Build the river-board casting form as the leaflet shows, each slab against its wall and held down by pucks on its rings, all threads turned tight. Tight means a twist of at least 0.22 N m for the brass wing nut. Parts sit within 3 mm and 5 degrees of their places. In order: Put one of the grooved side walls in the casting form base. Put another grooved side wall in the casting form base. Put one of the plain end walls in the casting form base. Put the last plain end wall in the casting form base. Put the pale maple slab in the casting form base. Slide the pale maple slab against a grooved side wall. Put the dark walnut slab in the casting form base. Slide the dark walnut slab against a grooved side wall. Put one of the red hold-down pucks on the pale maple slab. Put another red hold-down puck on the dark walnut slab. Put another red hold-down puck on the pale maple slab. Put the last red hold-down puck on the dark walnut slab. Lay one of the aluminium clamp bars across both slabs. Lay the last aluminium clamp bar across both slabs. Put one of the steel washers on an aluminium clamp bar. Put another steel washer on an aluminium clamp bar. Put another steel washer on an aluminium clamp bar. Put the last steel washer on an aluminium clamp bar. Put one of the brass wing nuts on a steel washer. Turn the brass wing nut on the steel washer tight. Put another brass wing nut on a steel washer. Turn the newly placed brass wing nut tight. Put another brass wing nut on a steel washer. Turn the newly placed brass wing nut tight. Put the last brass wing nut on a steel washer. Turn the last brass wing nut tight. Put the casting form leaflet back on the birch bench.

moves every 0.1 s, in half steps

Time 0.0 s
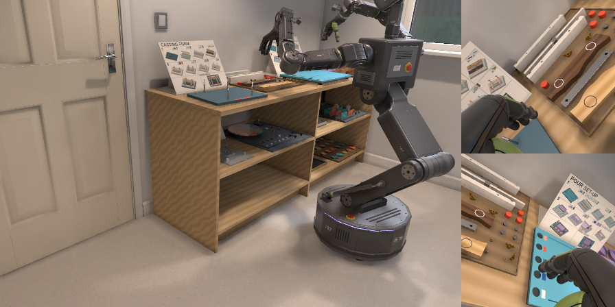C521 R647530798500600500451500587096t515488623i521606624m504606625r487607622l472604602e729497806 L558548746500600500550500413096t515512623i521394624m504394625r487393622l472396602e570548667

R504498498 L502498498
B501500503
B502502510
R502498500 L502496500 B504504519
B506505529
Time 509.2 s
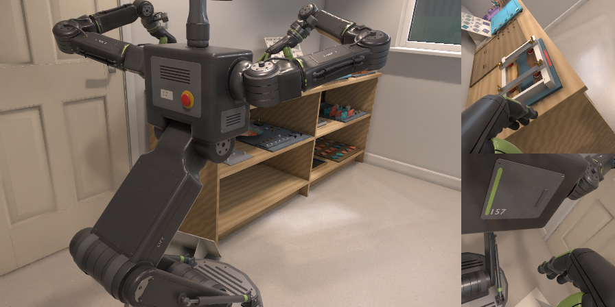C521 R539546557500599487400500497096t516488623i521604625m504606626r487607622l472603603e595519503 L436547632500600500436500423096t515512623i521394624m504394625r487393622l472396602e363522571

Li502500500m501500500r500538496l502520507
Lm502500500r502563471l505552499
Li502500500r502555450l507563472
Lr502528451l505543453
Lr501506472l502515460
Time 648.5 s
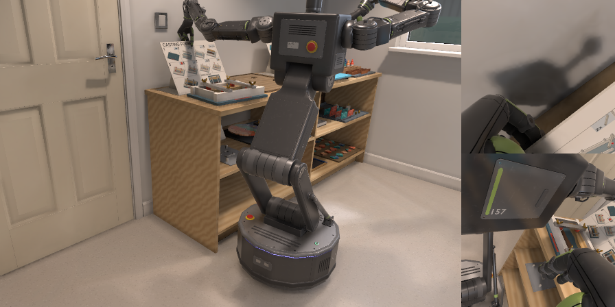C521 R644521700501599487401500489096t516488623i521604625m504606626r487607622l472603603e705493651 L444544794527592473567462437003t515465625i522447624m505447624r490460561l479462554e476520728

Lt500515499i501484500m500482500r500500502l500500502
Lt500511499i501481500m501480500r500500503
Lt500507499m501485500l500499504
Li501495501m501496501r500500502
Li501501501m501502501r500500502l501499503
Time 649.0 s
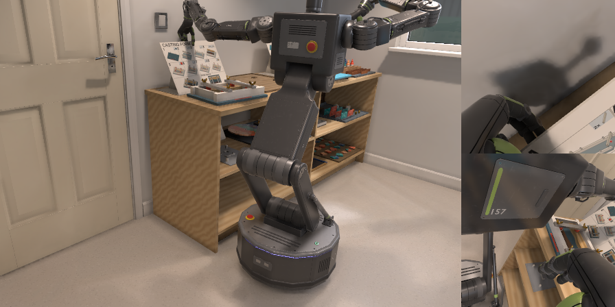C521 R644521700501599487401500489096t516488623i521604625m504606626r487607622l472603603e705493651 L444544794527592473567462437033t515476624i523428625m506428625r491460564l478461558e476520728

hold
Lr500500502
hold
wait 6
Le507508507
hold
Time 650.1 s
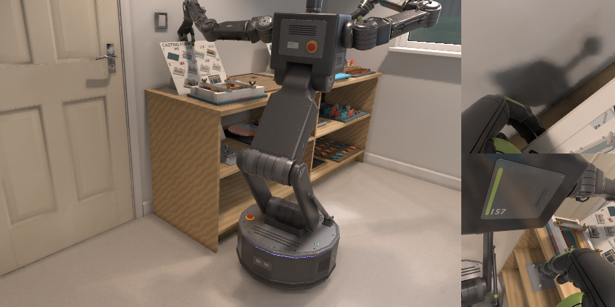C521 R644521700501599487401500489096t516488623i521604625m504606626r487607622l472603603e705493651 L444544794527592473567462437031t515476624i524430625m507431625r491460566l479461559e476520728

L502498498e507508511
Le509510513
L502498498
Le509508511
L502498496
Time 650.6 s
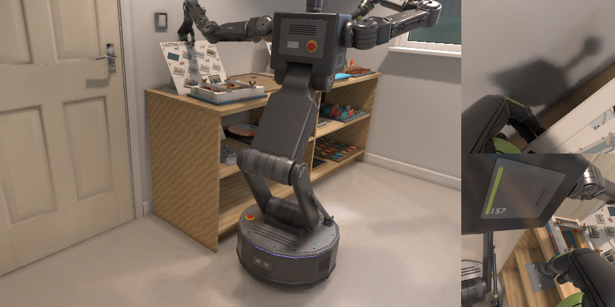C521 R644521700501599487401500489096t516488623i521604625m504606626r487607622l472603603e705493651 L444544794527593473568462437031t515476624i524430625m507431625r491460566l479461559e478523731

Le509508513
hold
L502498498e509506511
L502498498e512508515
Le514508518
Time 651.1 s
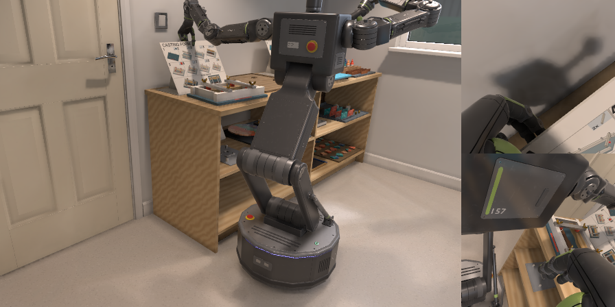C521 R644521700501599487401500489096t516488623i521604625m504606626r487607622l472603603e705493651 L444544794527593474568462437031t515476624i524430625m507431625r491460566l479461559e481526734

Le510504515
L502498496500502500500e510504515
Le514506518
Le516506518
L502498498e514502518
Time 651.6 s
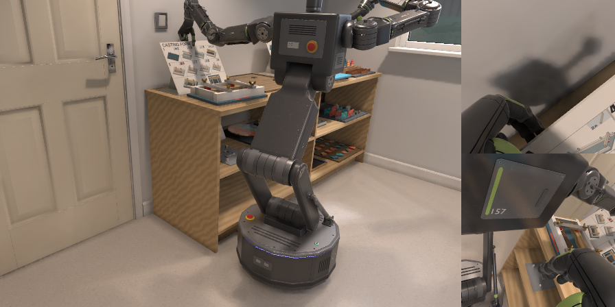C521 R644521700501599487401500489096t516488623i521604625m504606626r487607622l472603603e705493651 L444544794527593474567462436031t515476624i524430625m507431625r491460566l479461559e485528738

L502496498e516502516
Le520502520
Le520500520
Le516498518
Le518496520
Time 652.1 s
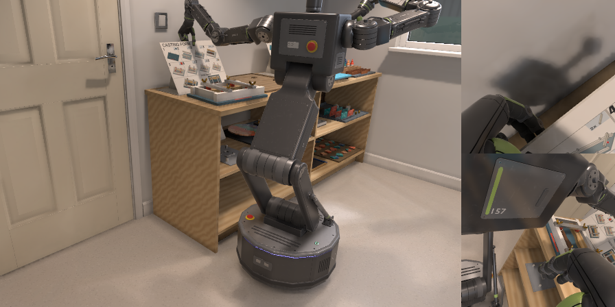C521 R644521700501599487401500489096t516488623i521604625m504606626r487607622l472603603e705493651 L444544794528593474567462437031t515476624i524430625m507431625r491460566l479461559e490528743

L502498498e520496520
Le520494520
L502496496e520490522
Le522490520
Le522488520
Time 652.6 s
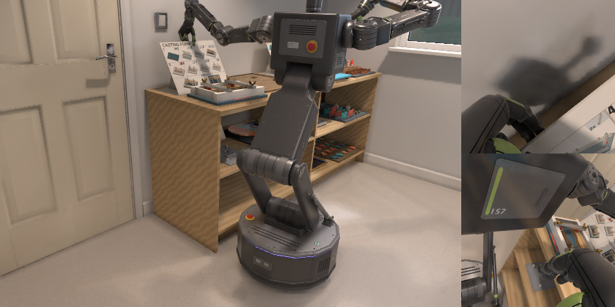C521 R644521700501599487401500489096t516488623i521604625m504606626r487607622l472603603e705493651 L444544794528592474567462437031t515476624i524430625m507431625r491460566l479461559e496527749

Le522488519
Le520484518
Le516482516
L502496498e518480516
Le522478517
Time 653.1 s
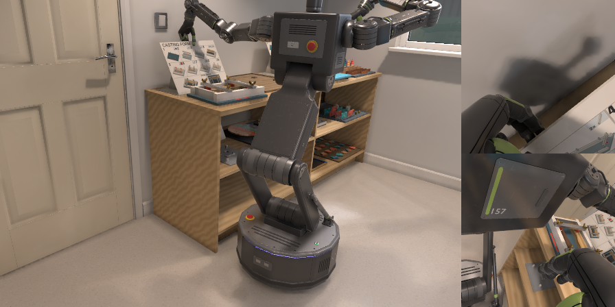C521 R644521700501599487401500489096t516488623i521604625m504606626r487607622l472603603e705493651 L444544794528592474568462437031t515476624i524430625m507431625r491460566l479461559e502523754

L500488500t500501501i500498500m500498500
L493470505
L489458509
L489454509500502500500
L489454507
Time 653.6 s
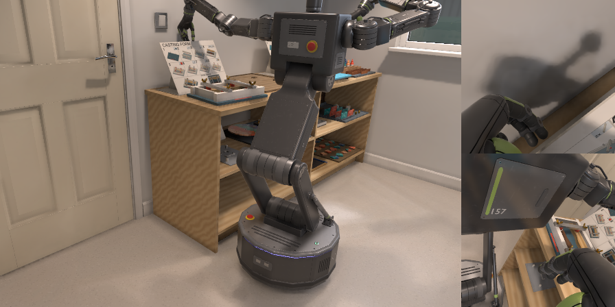C521 R644521700501599487401500489096t516488623i521604625m504606626r487607622l472603603e705493651 L442536797527592473567462437034t514477625i524429625m507429625r491460566l479461559e499512752

L494458503
L505466492
L523480476e530522521
L534492467
L543498460
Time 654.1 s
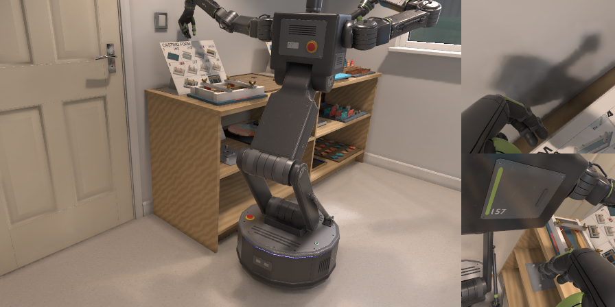C521 R644521700501599487401500489096t516488623i521604625m504606626r487607622l472603603e705493651 L445530794527593474567462436034t514477625i524428625m507429625r491460566l479461559e502511754

Re500498502 L548496451e557540532
L550498447e567524531
L550498449e565510527
L541496458e550500520
L527496471e535496512
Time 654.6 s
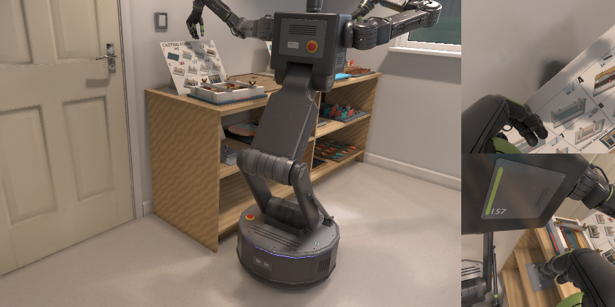C521 R645521700501599487401500489096t516488623i521604625m504606626r487607622l472603603e705493651 L458529782527593474567463436034t514477625i524428625m507429625r491460566l479461559e518517762

L514498483e517496506
L505498492
hold
hold
hold
hold
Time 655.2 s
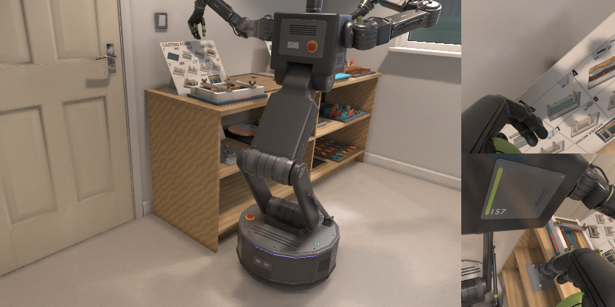C521 R644521700501599487401500489096t516488623i521604625m504606626r487607622l472603603e705493651 L459529780527592474567462436034t514477625i524428625m507429625r491460566l479461559e521517763

hold
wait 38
L503496494
L512498485505500507500t501512500i500489500m500488500e525506507
L525500475513500513500t501524500i500477500m500476500e553506514
L540502462520500520500t501532498i500468499m500467500e583512515
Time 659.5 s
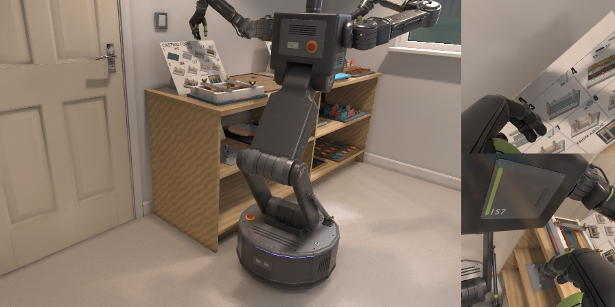C521 R644521700501599487401500489096t516488623i521604625m504606626r487607622l472603603e705493651 L462530778523595478569468435054t515487625i524418626m507418626r491460566l479461559e527518764

L547504453523500525500t500525498e599508513
L550508449523500527500e606498507
L550510449523500527500e603494499
L548508449523500525500e587508493
L546508451521500524500
